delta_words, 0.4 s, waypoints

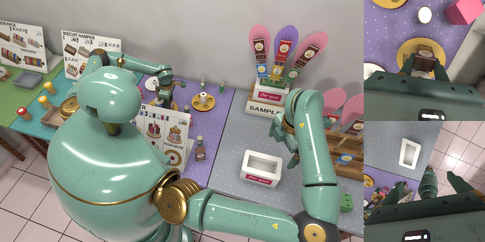R 272 671 388, 0 100 0, 24 0 -97, 110. L -128 947 852, 0 100 0, -30 0 -95, 45. Base. Camera 1049, -5 79 61, 100 6 0

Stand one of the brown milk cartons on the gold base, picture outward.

R right 0 L left 1 down 4 away 1 tipaway 1 ccw 1 close 10 B500500500
